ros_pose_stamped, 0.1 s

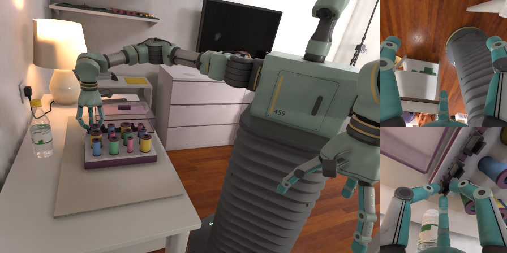R 268 -711 90, 4 3 -100, 67 74 5, 20, tips 0 -17 145, 17 9 146, -16 9 146. L 444 92 268, 0 0 -100, 0 -100 0, 142, tips 0 82 147, 71 -41 147, -71 -41 147. Base. Camera 859 -37 553, -83 -34 -45, -44 89 14
right_pose: {position: {x: 0.2679, y: -0.7107, z: 0.0899}, orientation: {x: 0.357, y: 0.934, z: 0.022, w: 0.011}}
right_gripper: {position: 0.0200}
right_thumb: {thumb_x: 0.0000, thumb_y: -0.0167, thumb_z: 0.1453}
right_index: {index_x: 0.0172, index_y: 0.0093, index_z: 0.1461}
right_middle: {middle_x: -0.0156, middle_y: 0.0086, middle_z: 0.1462}
left_pose: {position: {x: 0.4436, y: 0.0924, z: 0.2676}, orientation: {x: -1.000, y: 0.000, z: 0.001, w: 0.001}}
left_gripper: {position: 0.1421}
left_thumb: {thumb_x: 0.0000, thumb_y: 0.0820, thumb_z: 0.1466}
left_index: {index_x: 0.0711, index_y: -0.0410, index_z: 0.1465}
left_middle: {middle_x: -0.0711, middle_y: -0.0410, middle_z: 0.1465}
base: {forward: 0.0000, left: 0.0000, turn_left: 0.000}

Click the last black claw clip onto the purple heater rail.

right_pose: {position: {x: 0.2525, y: -0.7105, z: 0.1188}, orientation: {x: 0.357, y: 0.934, z: 0.021, w: 0.011}}
right_gripper: {position: 0.0219}
right_thumb: {thumb_x: 0.0000, thumb_y: -0.0169, thumb_z: 0.1452}
right_index: {index_x: 0.0170, index_y: 0.0095, index_z: 0.1459}
right_middle: {middle_x: -0.0170, middle_y: 0.0097, middle_z: 0.1460}
left_pose: {position: {x: 0.4435, y: 0.0927, z: 0.2678}, orientation: {x: -1.000, y: 0.000, z: 0.000, w: 0.001}}
base: {forward: 0.0001, left: 0.0002, turn_left: 0.000}
